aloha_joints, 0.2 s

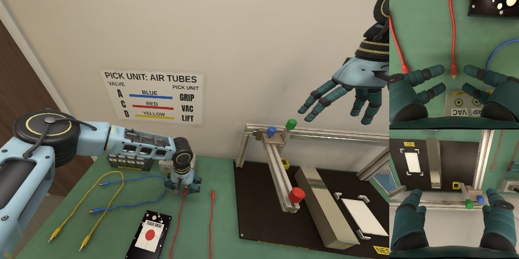R joints 129 49 -105 77 -69 110 118, 493 -316 408, 0 0 -100, 0 100 0, 112, tips 19 -66 131, 19 66 131, -19 66 131, -19 -66 131. L joints 97 23 -121 94 96 -62 -27, 455 81 47, -2 0 -100, 9 100 0, 27, tips 19 22 109, 19 -22 109, -19 -22 109, -19 22 109. Torso joints 767. Base. Camera 140 7 618, 77 7 -63, 9 -100 0
[1.694, 0.399, -2.116, 1.646, 1.679, -1.077, -0.476, 0.24, 0.019, 0.022, 0.109, 0.019, -0.022, 0.109, -0.019, -0.022, 0.109, -0.019, 0.022, 0.109, 2.249, 0.862, -1.824, 1.349, -1.201, 1.927, 2.068, 1.00, 0.019, -0.066, 0.131, 0.019, 0.066, 0.131, -0.019, 0.066, 0.131, -0.019, -0.066, 0.131, 0.767, 0.000, 0.000, 0.000]

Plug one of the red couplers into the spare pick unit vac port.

[1.666, 0.394, -2.133, 1.648, 1.650, -1.050, -0.439, 0.24, 0.019, 0.022, 0.109, 0.019, -0.022, 0.109, -0.019, -0.022, 0.109, -0.019, 0.023, 0.109, 2.249, 0.862, -1.824, 1.348, -1.201, 1.927, 2.068, 1.00, 0.019, -0.066, 0.131, 0.019, 0.066, 0.131, -0.019, 0.066, 0.131, -0.019, -0.066, 0.131, 0.767, 0.000, 0.000, 0.000]
